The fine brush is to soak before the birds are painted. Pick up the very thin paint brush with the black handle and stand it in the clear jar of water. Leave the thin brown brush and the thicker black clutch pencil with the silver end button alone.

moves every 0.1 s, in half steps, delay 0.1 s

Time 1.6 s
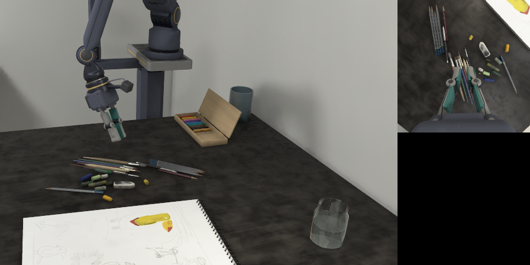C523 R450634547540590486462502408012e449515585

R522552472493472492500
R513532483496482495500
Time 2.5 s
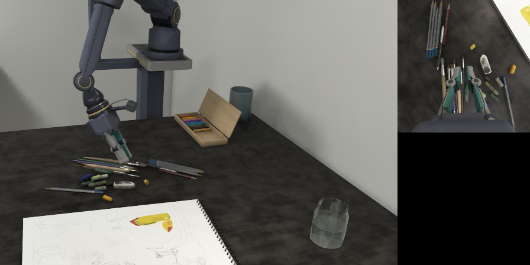C523 R454645541548587491481500402012e445530577

R525532498
R527538498
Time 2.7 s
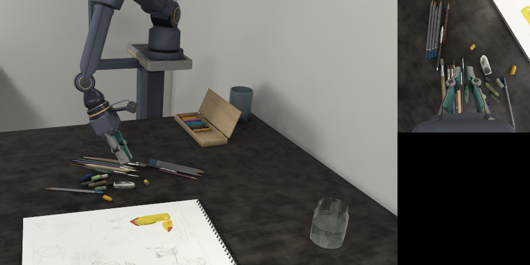C523 R456646541548587491481500402012e446531577

R522536495498502501500
R514530498
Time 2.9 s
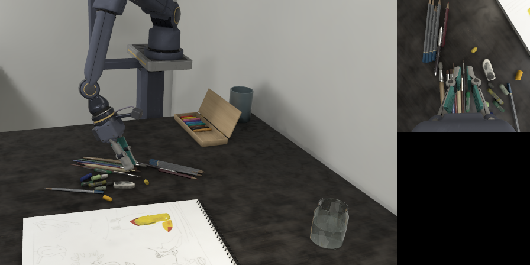C523 R458649541548587491481500402012e446534575

R506522498
R502512499
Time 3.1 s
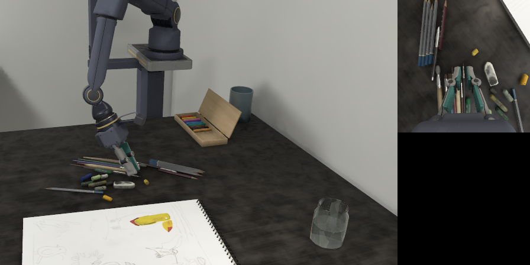C523 R460654540548587490480500402012e446536574

hold
hold
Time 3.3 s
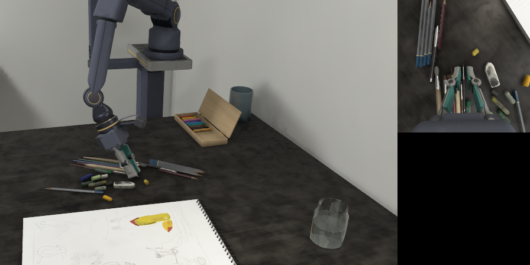C523 R461655540548587490480500402013e446537574

R500504500500500500494
R500504500500500500494
R500504500500500500494
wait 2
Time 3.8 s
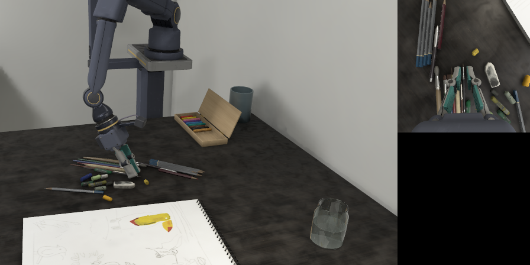C523 R461655540548587490480500402013e446537574

hold
R500504500501500502493
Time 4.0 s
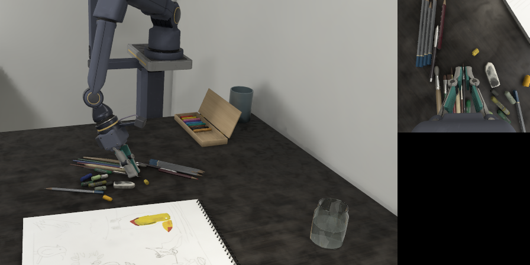C523 R461655540548587490480500402004e446537574

hold
hold
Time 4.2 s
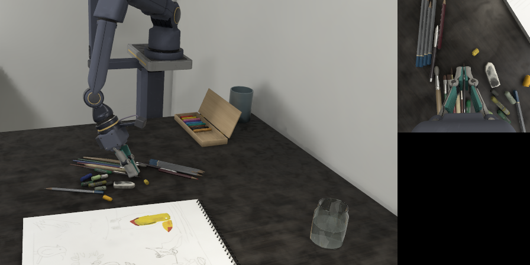C523 R461655540548587490480500402003e446537574

R500504500
hold
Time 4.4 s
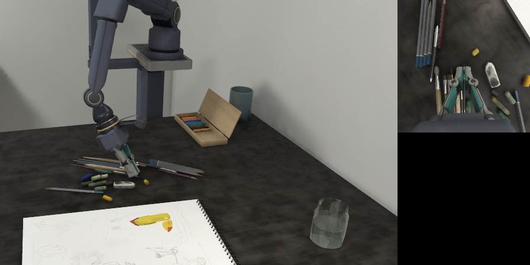C523 R461655540548587490480500402003e446537574

hold
hold
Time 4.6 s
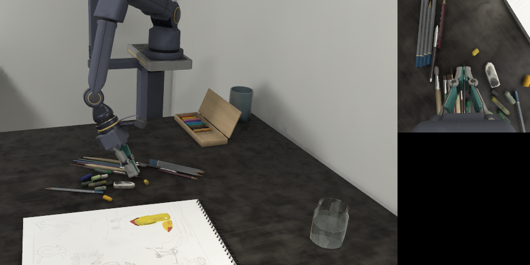C523 R461655540548587490480500402003e446537574

hold
R503496501
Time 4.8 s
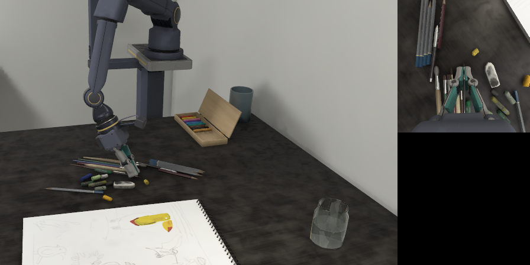C523 R461655540548587490480500402002e446537574

R504482501
R509472497
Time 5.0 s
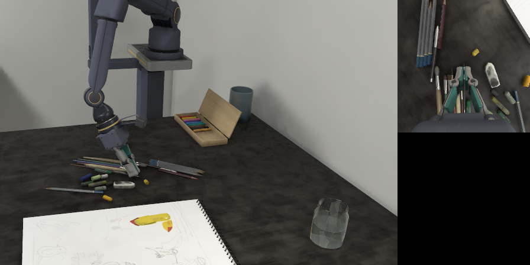C523 R461654540548587490480500402002e446537574

R515474495
R514482498
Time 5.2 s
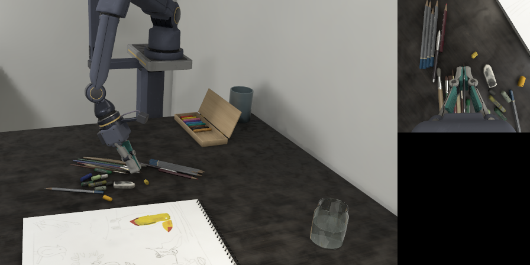C523 R462651540547587490480500402002e447534574

R506492500
R502498499499500498500
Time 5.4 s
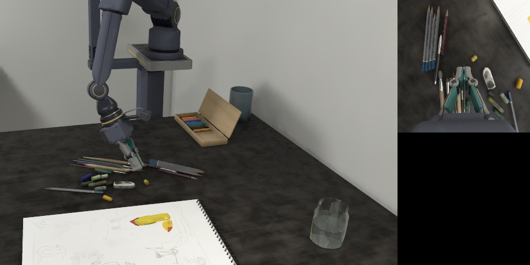C523 R463649540547588490480500402002e449532575

R500500500
hold
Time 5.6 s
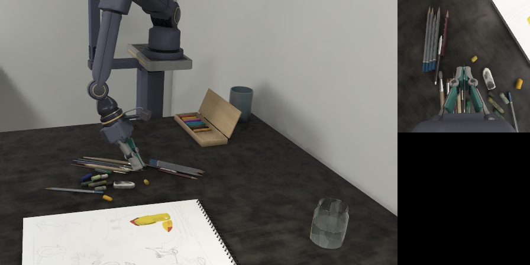C523 R464649539548587490480500402002e449532575

R510500499
R528500495
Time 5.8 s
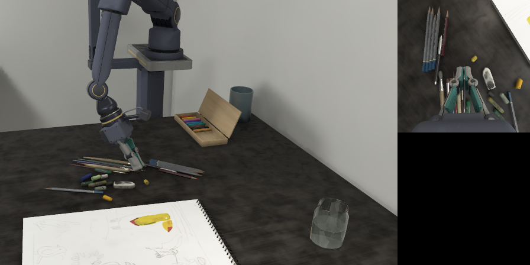C523 R464649540548587490480500402002e448532575

R551500489
R573500486
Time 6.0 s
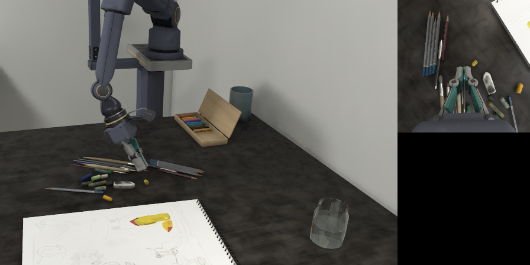C523 R466649539548587490480500402002e450532574

R585500484
R590500485
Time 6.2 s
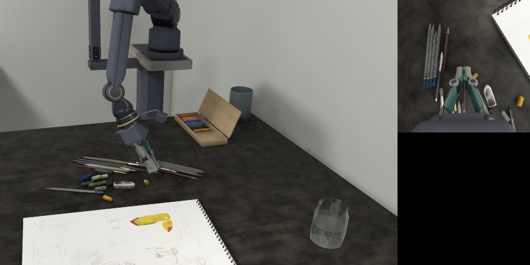C523 R477650537548587490480500402002e454532573

R580508486
R563520488
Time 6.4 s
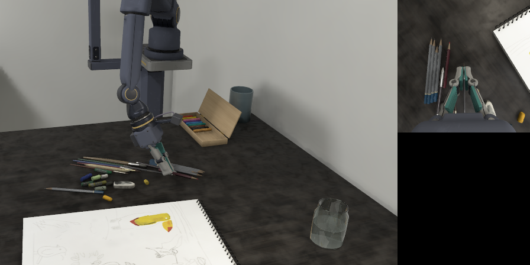C523 R486650535548587490480500402002e460532572

R544524492
R524522496
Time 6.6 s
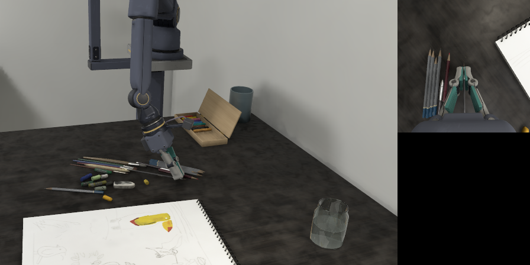C523 R492652534548587491480500402002e463534571

R512516498500500500514
R504506499500500500510
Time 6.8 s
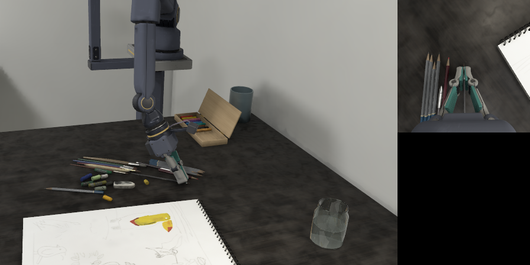C523 R495654534548587490480500402002e465536570

hold
hold
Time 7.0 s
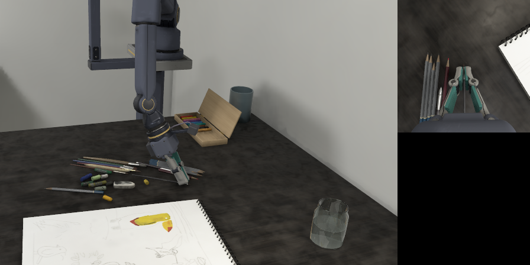C523 R495655534548587491480500402007e465537569

hold
R498502501
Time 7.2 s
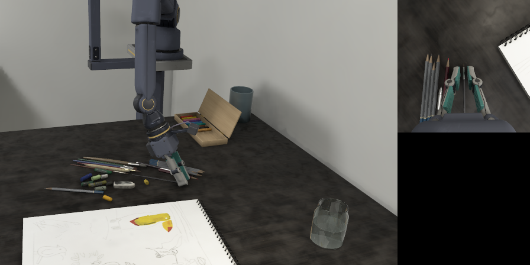C523 R495655534548587490480500402016e465537569

hold
hold
R486486502
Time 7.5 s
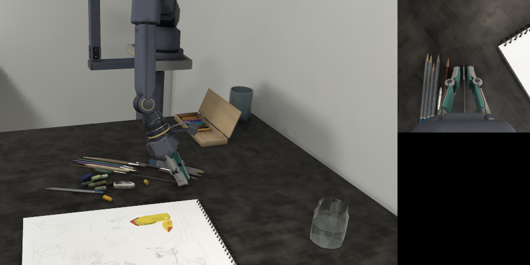C523 R495655534548587490480500402016e465537569

R470474506
R447478511
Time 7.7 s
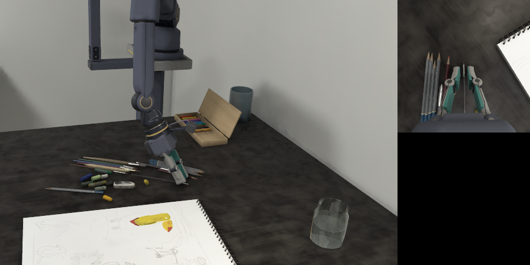C523 R493653534548587490480500402016e464536570

R425488514
R413496518
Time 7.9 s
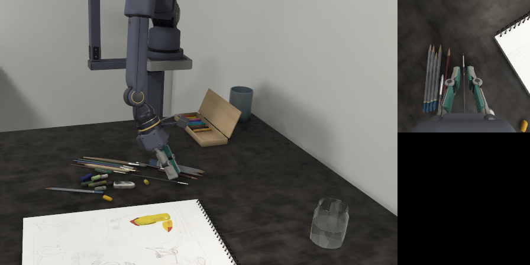C523 R486651536548587490480500402016e461533571

R415500517
R431512514
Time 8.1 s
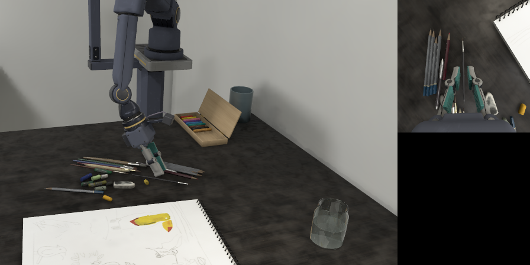C523 R479650537548587490480500402016e456532573

R453522509
R475524506
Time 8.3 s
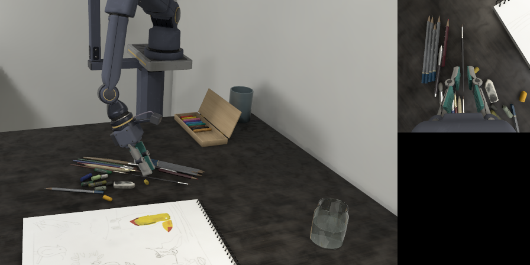C523 R470652539548587490480500402016e452533573

R490520501
R498512501
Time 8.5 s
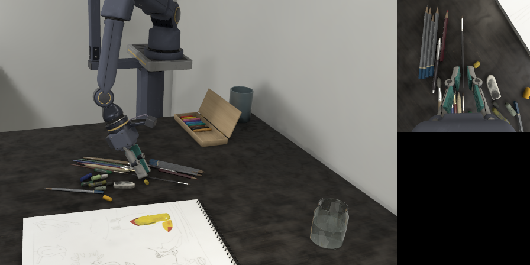C523 R467655540548587490480500402016e449536573

hold
hold
R500506500501500502492
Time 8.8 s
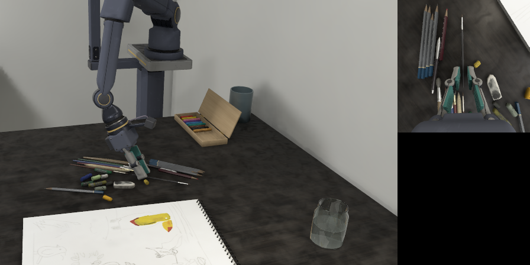C523 R467655539548587490480500402016e449537573

R500506500501500502492
R500506500500500500492
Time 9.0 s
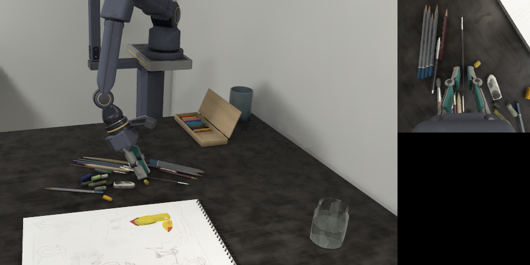C523 R467655539548587491480500402016e449537573

hold
hold
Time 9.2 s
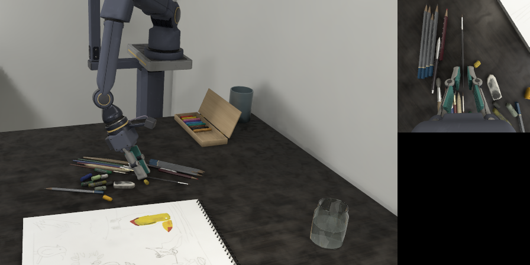C523 R467655539549587490480500402016e449537573

R500506500501500502493
hold
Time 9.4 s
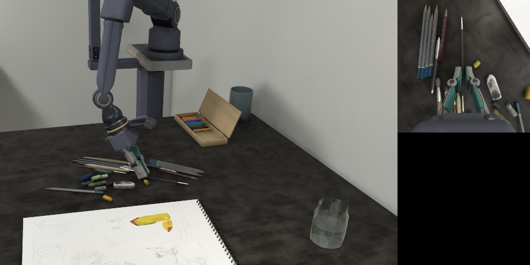C523 R467655539549587490480500402009e449537573

R503504501500500500495
hold
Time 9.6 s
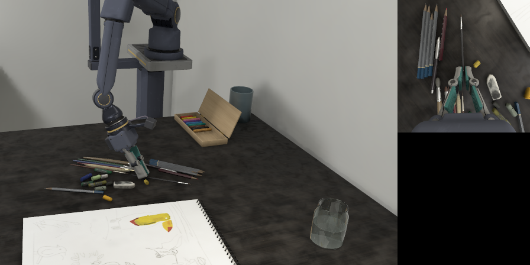C523 R467655539548587490480500402005e449537573

hold
hold
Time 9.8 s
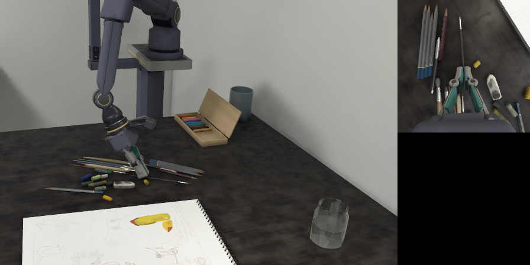C523 R467655539548587490480500402002e449537573

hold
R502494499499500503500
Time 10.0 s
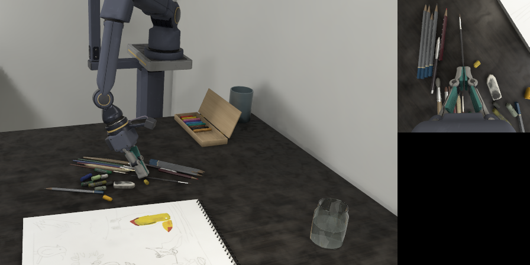C523 R467655539548587490480500402001e449537573

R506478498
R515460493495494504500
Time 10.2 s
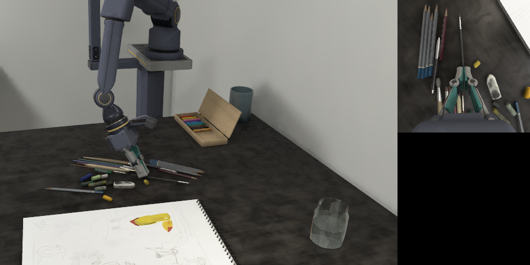C523 R467654539547587490480499402001e449536573

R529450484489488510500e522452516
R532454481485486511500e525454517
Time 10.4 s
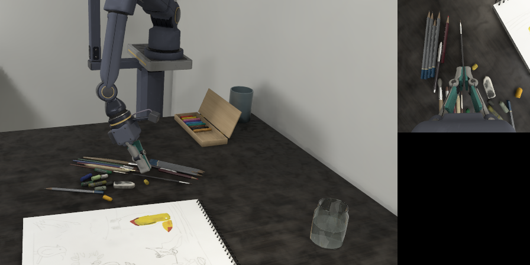C523 R469650539547588489482497402003e451532574

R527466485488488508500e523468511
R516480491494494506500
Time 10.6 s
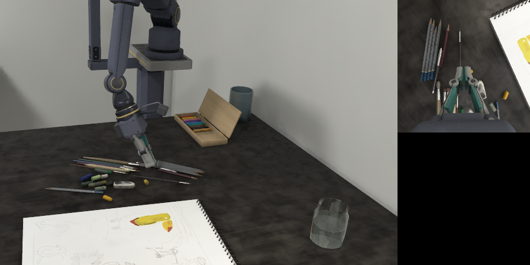C523 R473644536543589486489490401003e454527576

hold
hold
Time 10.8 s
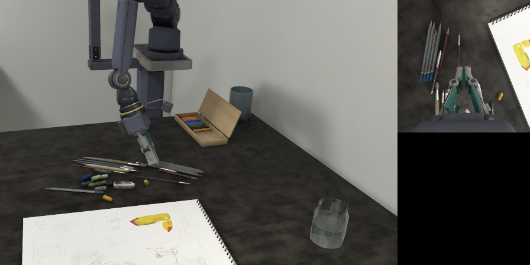C523 R474643535541590485491488401003e456524577

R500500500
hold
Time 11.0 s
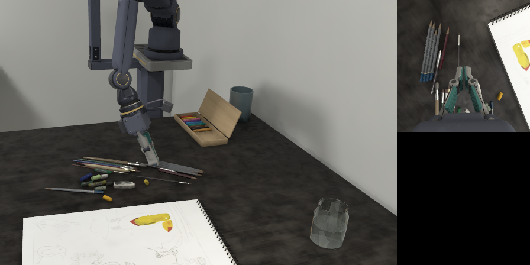C523 R474643535541590485491488401003e456524577

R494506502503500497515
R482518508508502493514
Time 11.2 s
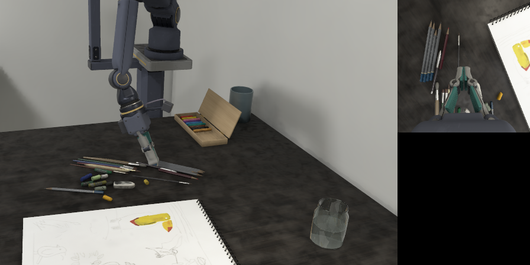C523 R474643535541590485491488401000e456524577

R470528512511504490500
R467532515513506489500
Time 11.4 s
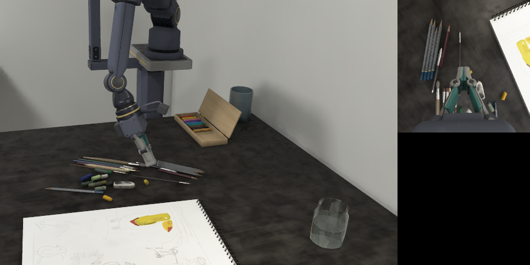C523 R472645537544589488489492401000e455526576

R477534512512506492500
R493534504507502496500
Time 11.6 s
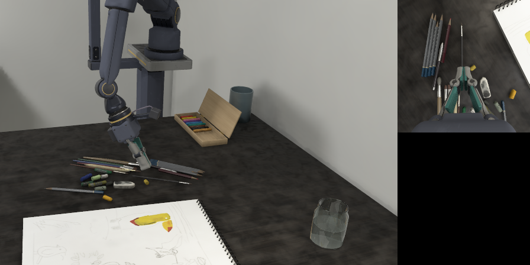C523 R469648538547588491487496401000e452531574

R504530501
R506526500
